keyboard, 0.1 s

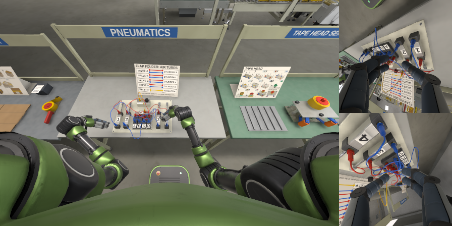R -46 748 405, -69 71 8, -37 -26 -89, 26, tips 0 -22 146, 12 21 147, -12 21 147. L -456 739 340, 52 81 28, -76 29 58, 27, tips 0 22 146, 12 -22 147, -12 -21 147. Base. Head 0 60. Camera 937, 0 87 50, 100 0 0

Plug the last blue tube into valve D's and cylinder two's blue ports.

R> d17 r15 s6 L> a4 r14 s7
